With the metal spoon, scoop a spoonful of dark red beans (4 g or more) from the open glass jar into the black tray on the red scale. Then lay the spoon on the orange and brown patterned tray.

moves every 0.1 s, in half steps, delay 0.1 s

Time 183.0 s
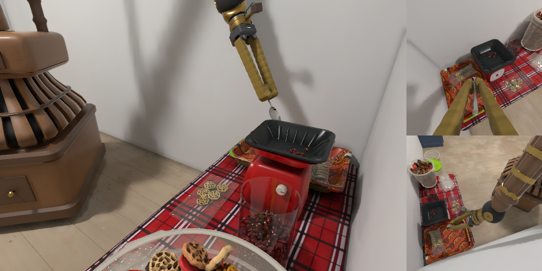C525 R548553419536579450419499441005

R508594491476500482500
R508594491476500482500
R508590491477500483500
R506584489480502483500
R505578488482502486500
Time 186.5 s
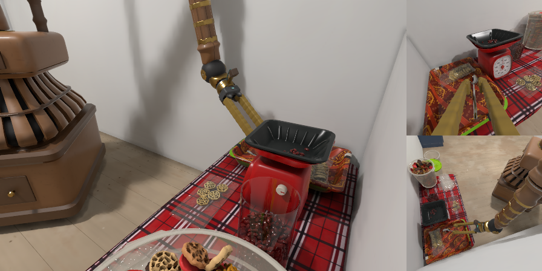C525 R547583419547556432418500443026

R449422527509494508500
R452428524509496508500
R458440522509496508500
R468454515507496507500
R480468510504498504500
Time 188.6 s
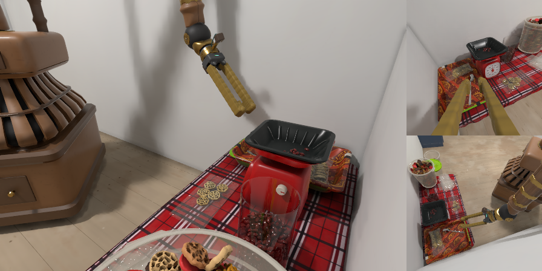C525 R533562426547566441422500437026

done
